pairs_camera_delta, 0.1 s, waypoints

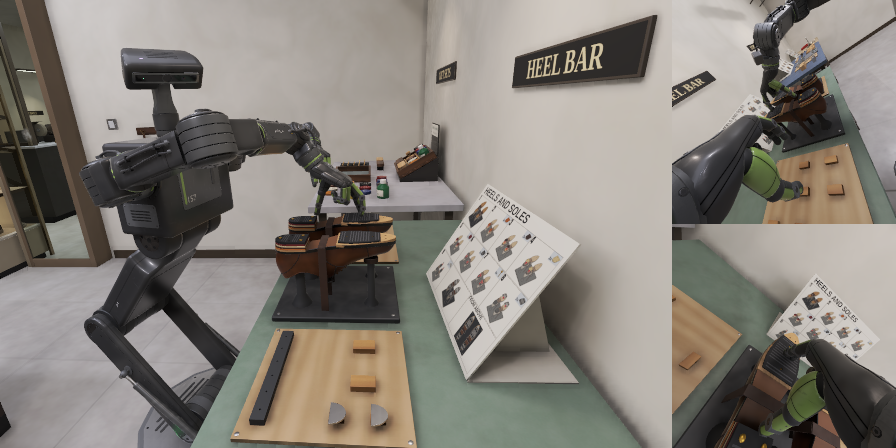R 8 -35 963, 4 95 30, 99 -1 -10, 96, tips 16 -12 123, 24 106 124, 6 107 125, -10 40 66, -22 39 60. L -67 -145 1225, 13 99 -1, -22 4 97, 67, tips 15 -6 124, 24 -88 126, 7 -87 126, -10 -41 66, -22 -39 59. Base. Camera 1285, -4 -95 -32

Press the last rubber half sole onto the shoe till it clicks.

R: position x=+0 y=+9 z=+3 rotation rx=+0.2 ry=+0.0 rz=-0.2 thumb thumb_x=-1 thumb_y=+0 thumb_z=+0 index index_x=+0 index_y=+0 index_z=+0 middle middle_x=+0 middle_y=+0 middle_z=+0 ring ring_x=+0 ring_y=+0 ring_z=+0 little little_x=+0 little_y=+0 little_z=-1 | L: position x=-1 y=+0 z=+0 rotation rx=+0.6 ry=+0.5 rz=+0.3 grip=-1 thumb thumb_x=+0 thumb_y=-1 thumb_z=+0 index index_x=+0 index_y=+0 index_z=+0 middle middle_x=+0 middle_y=+0 middle_z=+0 ring ring_x=+0 ring_y=+0 ring_z=+0 little little_x=+0 little_y=+0 little_z=-1 | base forward=+0 left=+0 turn_left=+0.0
